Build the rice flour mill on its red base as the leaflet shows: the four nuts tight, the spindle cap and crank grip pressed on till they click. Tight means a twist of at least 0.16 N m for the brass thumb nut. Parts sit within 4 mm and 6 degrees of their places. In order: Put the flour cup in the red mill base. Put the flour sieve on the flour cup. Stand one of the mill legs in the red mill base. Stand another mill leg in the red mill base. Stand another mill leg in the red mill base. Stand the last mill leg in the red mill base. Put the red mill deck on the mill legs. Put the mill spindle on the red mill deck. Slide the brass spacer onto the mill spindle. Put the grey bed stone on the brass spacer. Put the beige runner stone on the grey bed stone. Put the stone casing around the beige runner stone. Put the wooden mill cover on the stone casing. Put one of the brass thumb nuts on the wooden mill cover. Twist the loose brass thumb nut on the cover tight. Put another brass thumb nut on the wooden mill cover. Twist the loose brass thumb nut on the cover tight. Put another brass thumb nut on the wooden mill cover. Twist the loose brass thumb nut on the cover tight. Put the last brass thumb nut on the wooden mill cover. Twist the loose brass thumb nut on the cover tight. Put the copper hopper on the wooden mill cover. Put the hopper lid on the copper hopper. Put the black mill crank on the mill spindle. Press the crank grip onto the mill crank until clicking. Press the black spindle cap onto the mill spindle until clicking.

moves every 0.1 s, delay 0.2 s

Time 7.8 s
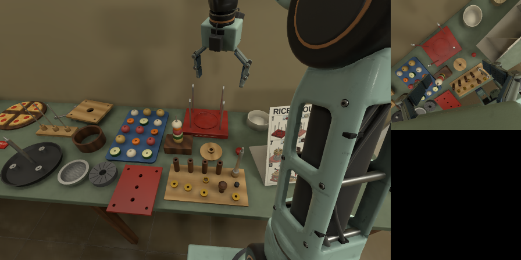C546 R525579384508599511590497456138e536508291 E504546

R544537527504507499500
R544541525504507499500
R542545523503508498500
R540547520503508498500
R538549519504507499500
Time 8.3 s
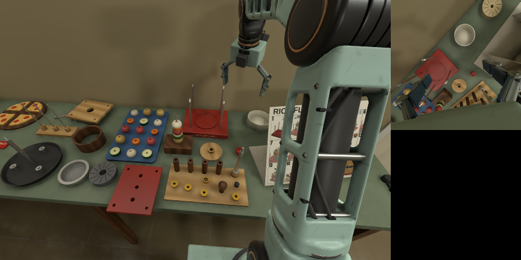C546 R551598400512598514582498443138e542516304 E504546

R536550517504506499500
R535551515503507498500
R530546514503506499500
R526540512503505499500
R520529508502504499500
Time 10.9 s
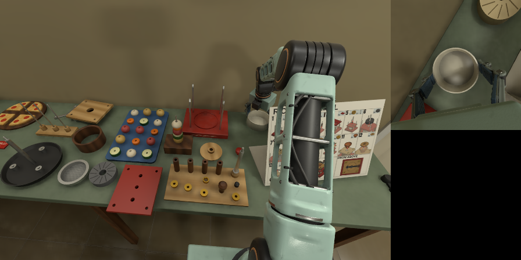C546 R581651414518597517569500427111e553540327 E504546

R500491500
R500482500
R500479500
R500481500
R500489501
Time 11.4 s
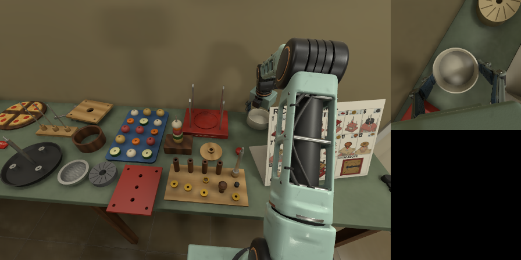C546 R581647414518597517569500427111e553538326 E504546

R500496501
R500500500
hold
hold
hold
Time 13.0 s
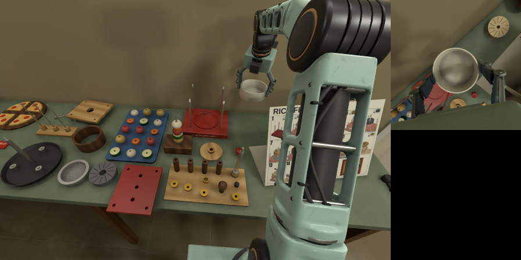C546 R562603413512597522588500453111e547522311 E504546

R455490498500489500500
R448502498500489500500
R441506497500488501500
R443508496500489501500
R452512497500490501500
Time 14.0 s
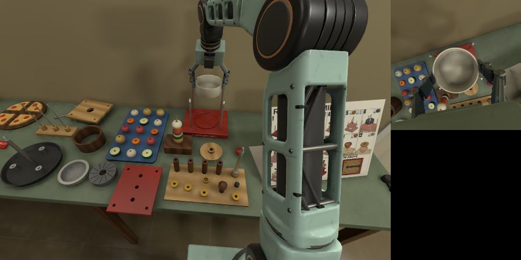C546 R515601410503597525599499490111e535519309 E504546

R500543499
R500542499
R500541499
R500532500
R500521499
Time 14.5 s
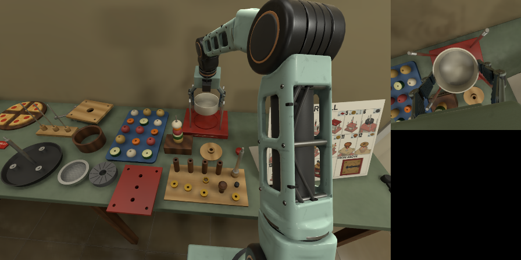C546 R515624410503597525599500490111e534524315 E504546

R500511499
hold
hold
hold
hold
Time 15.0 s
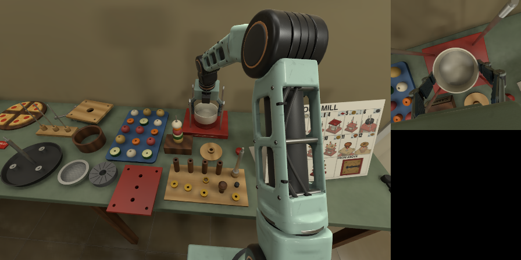C546 R515635410503597525599500490111e534527318 E504546

hold
R501506502
R502512503
R501514503
R501511501
R500509500
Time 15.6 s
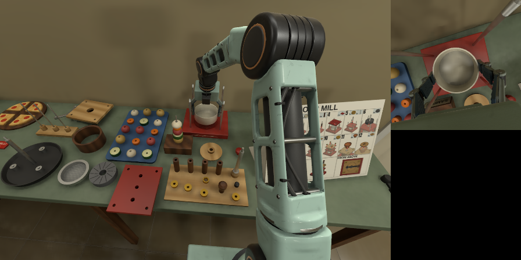C546 R515638411503597525599500490111e534529320 E504546

R500509499
R500506500
R500501500
hold
hold
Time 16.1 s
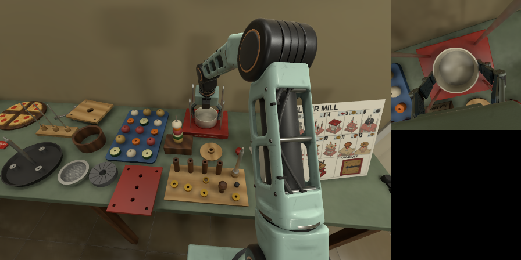C546 R515643412503597525599500490111e533531322 E504546

R500501500500500500517
hold
hold
hold
hold
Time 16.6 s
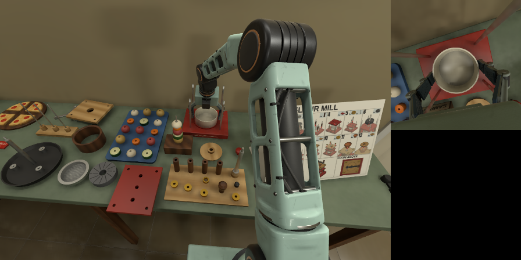C546 R515643412503597525599500490124e533531322 E504546

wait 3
R500489500
R500477500
R500465500
R500457500
R500449500499498500500
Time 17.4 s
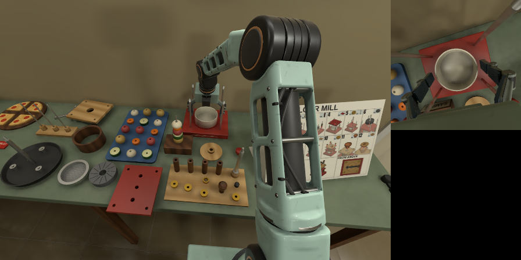C546 R515638411503597526599500490128e533529320 E504546

R497444499499496500500
R487441495500493500500
R476442488500491500500
R463450481500490500500
R452460475499489500500
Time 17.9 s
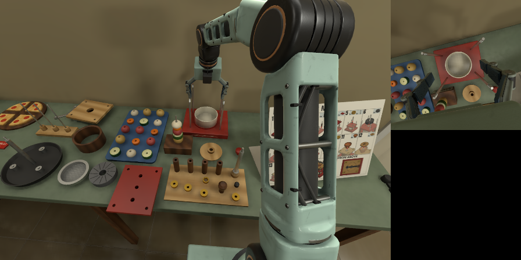C546 R513610410501597526600500496128e534521311 E504546

R445473472499490500500
R441481470500490500500
R440488468500491500500
R441492468499492500500e487498493
R440497468499492501500e486501496
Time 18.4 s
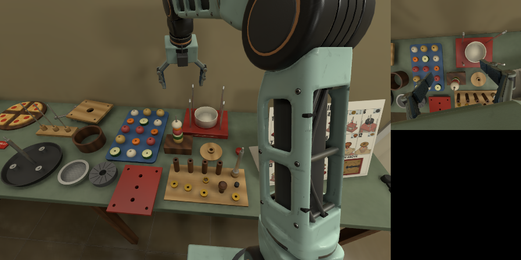C546 R487590396496597526599500516128e528514301 E504546

R438501468500492501510
R439505467500491500500
R439509467500491500500
R442514469500492501500
R441518468500491501500
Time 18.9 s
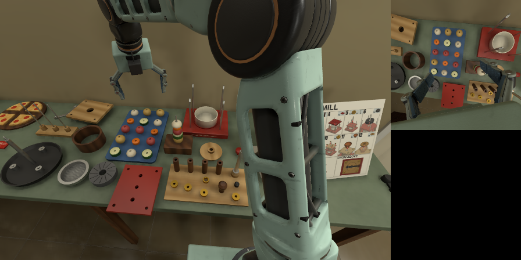C546 R454589379492597524595500531128e518514298 E504546

R444524470500491500500
R445529471500491501500
R447534471500491501500
R449538472500491501500
R453542474500491501500
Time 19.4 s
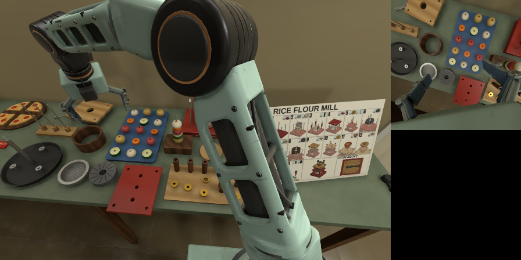C546 R422600362489597523589499546138e503521300 E504546

R455546476500491501500
R459548478500492501500
R461550479501492501500
R466549481501492501500
R472544485500493501500e479529504
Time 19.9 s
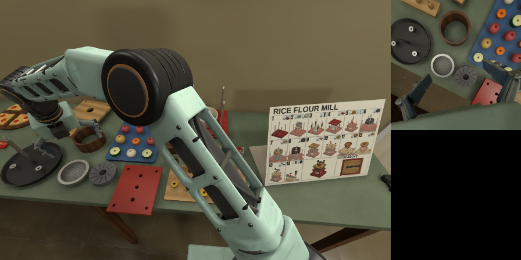C546 R396623348485597520580500560138e485535302 E504546

R481533490500495501500e485523504
R488522494500497501500
R494509497
hold
R500500501
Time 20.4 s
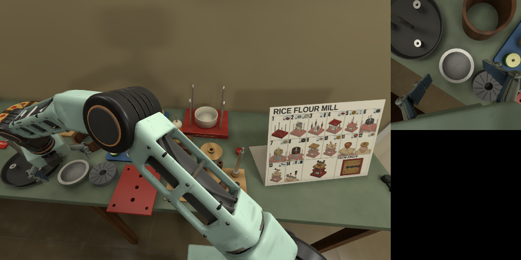C546 R383644341483597519573500568138e474549303 E504546

hold
R500502501
R501509503
R501516506
R501519504
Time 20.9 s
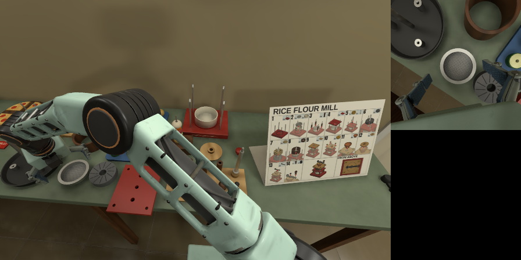C546 R382645341482597519573500568138e473550303 E504546

R501516501
R500509500
R500503500
hold
R500500500500500500461
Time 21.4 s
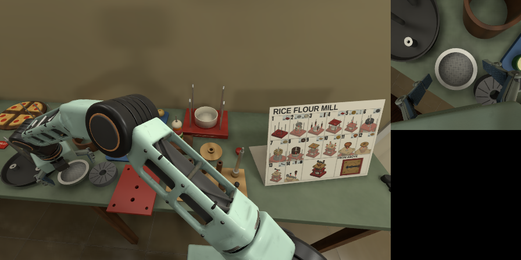C546 R382653342482597519573500568138e472554304 E504546

hold
hold
hold
hold
hold
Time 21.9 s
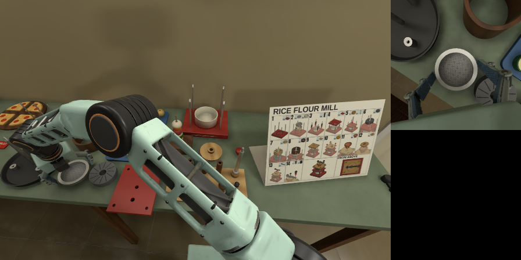C546 R382653342482597519573500568115e472554304 E504546

R500498500
R500491500
R500482500
R500479500
R500482500
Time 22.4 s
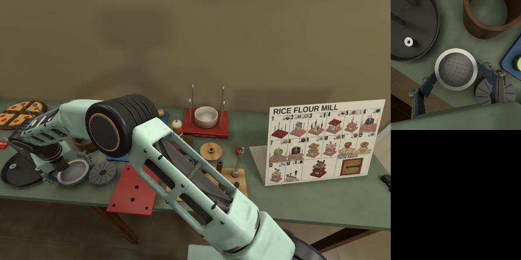C546 R382652342482597519573500568110e472553304 E504546

R500489500
hold
hold
hold
R506492503500501500500
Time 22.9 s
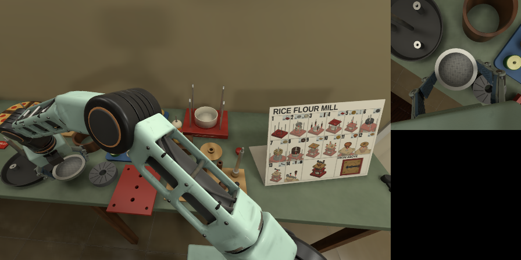C546 R382645342482597519573500568110e473550303 E504546

R513483507500503500500
R522471512500505500500
R530463516500507500500
R537457519499509500500
R541455522499510499500
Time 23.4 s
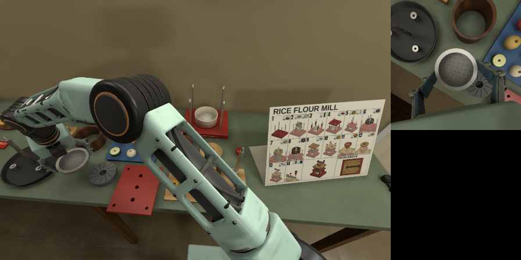C546 R390635346483596520577500564110e478543303 E504546

R544456524500510499500
R546458525500510499500
R547461526500510499500
R550463527499510499500e531481499
R552467528499511499500e531483498
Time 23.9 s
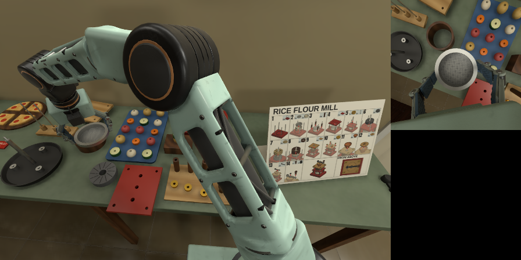C546 R413612358487596523587501549110e495527302 E504546

R553471528500511500500e528485496
R555476530500510499500
R557480531500510499500
R558486531500510500500
R558492530500510500500
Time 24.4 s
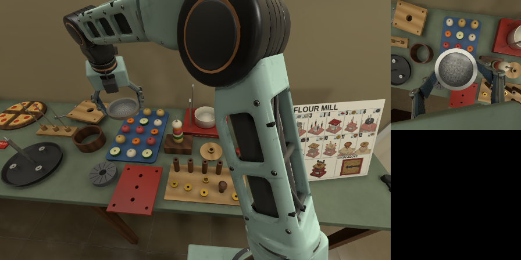C546 R442596374492597524595500531110e512517300 E504546

R559496531500510499500
R559499532500510499500
R558501531501510500500
R560501532501510499500
R560502531500509499500
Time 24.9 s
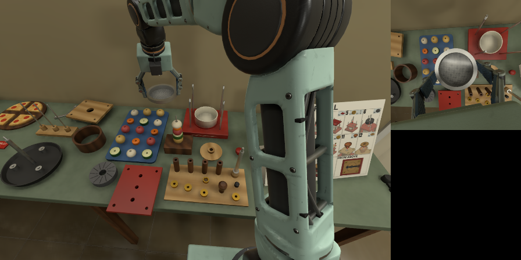C546 R474593390496597525599501513110e523514300 E504546

R557504530500509500500
R554506528501509500500
R549509526501508499500
R538514520501506499500
R524520512500504500500
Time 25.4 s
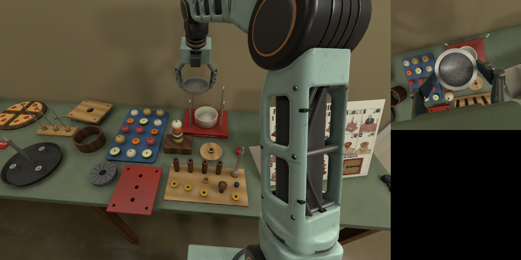C546 R506595407501597526600500495110e532517306 E504546

R512530505
R504539502
R500543500
R499541499
R500532499
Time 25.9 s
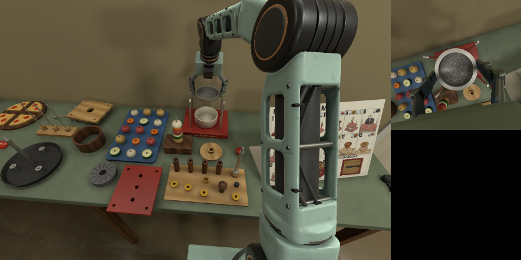C546 R515611412502597525600500490110e535521312 E504546

R500524499
R500511499
hold
R500499500
hold
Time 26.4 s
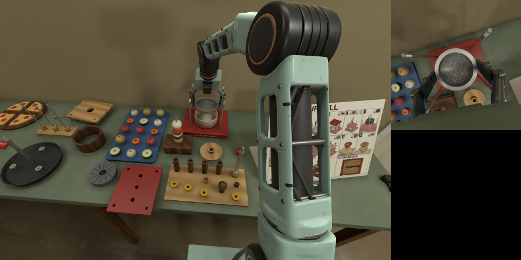C546 R515625411502597526600500490110e534524315 E504546

R499502500
R499508499e502503503
R500515499500500499500e502505505
R501517500
R500517500
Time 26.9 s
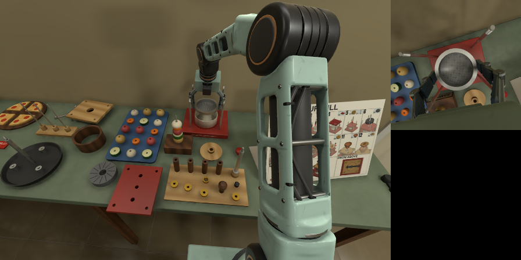C546 R515627411503597526600500490110e535525316 E504546

R500514499
R500511499
R500508500
R500507500
R500504500
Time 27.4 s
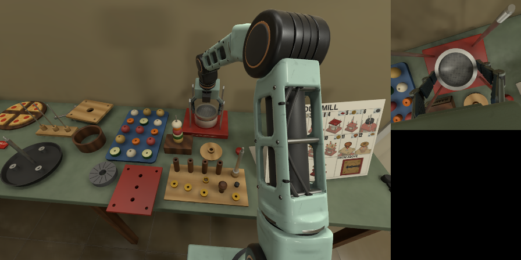C546 R515635411503597526600499490110e534527319 E504546

hold
hold
R500501500500500500518
hold
hold
hold
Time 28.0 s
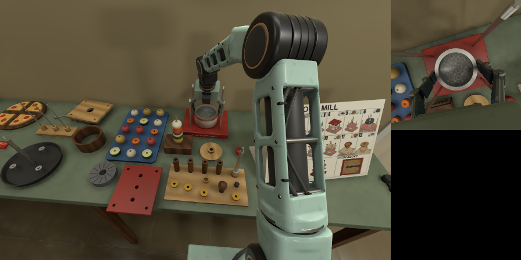C546 R515636411503597526600500490111e534528319 E504546

hold
hold
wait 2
R500491505
R501479509500501500494
R501465508500507499500
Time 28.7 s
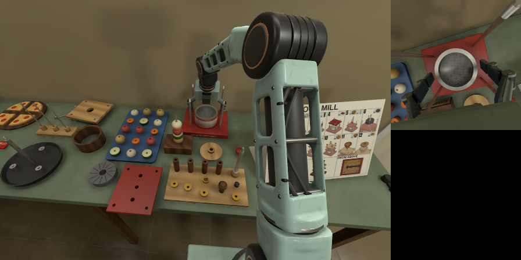C546 R515636412503597526600499490128e534528319 E504546

R501452505501515498483
R501442497502523497500
R503439487503529496482
R503442474503532496500
R504450462503534496481
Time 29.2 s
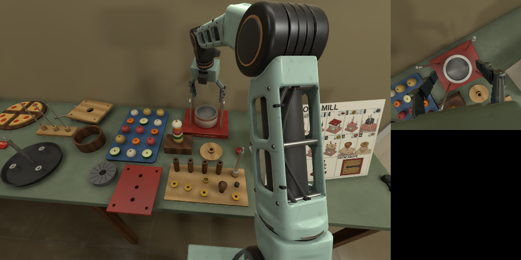C546 R516612413513596526593497464109e530524314 E504546

R507466449502533495500
R508481439502531495484
R508496435502530496500
R508508433501530496485
R508522436501530496500
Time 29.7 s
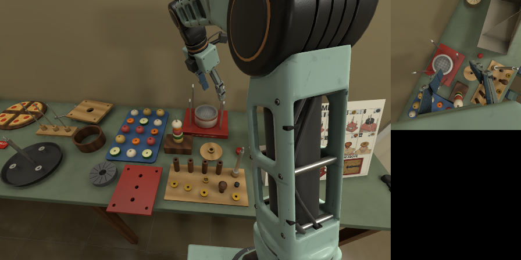C546 R519592387533593517556496417076e523512296 E504546

R507533440501530496484
R507542445501530496500
R506547452501529497484
R504548460501526497500
R504544468501522497500
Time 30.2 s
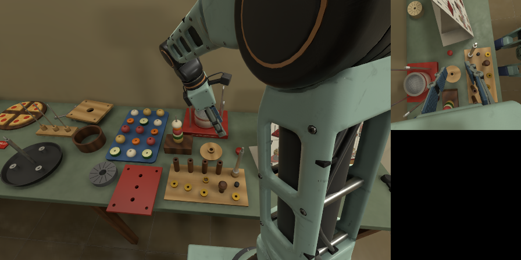C546 R522608355544590499503498400053e523507283 E504546

R503534478501516498500e495506514
R501521487500510500500
R501510493500505500500
R500504498500502500500
hold
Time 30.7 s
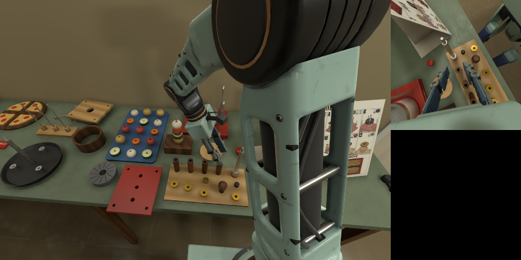C546 R524627342545588487471500404044e519510289 E504546

R500500500
R500501500
R499508500
R499516500499500501500
R500522499
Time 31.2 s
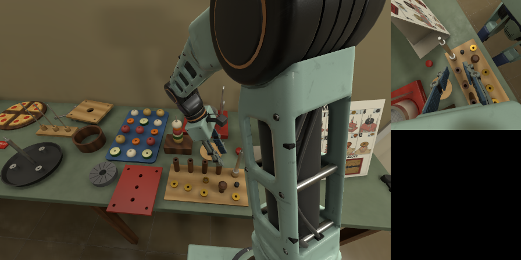C546 R524628342545588486470500404044e519510290 E504546

R500524499
R500520500
R500514500
R500507500
hold
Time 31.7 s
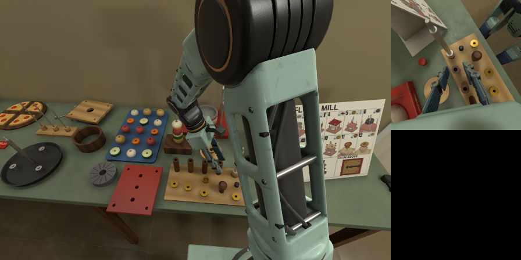C546 R524639342544588485470499404044e515514295 E504546

hold
R500500500500500500466
hold
hold
hold
hold
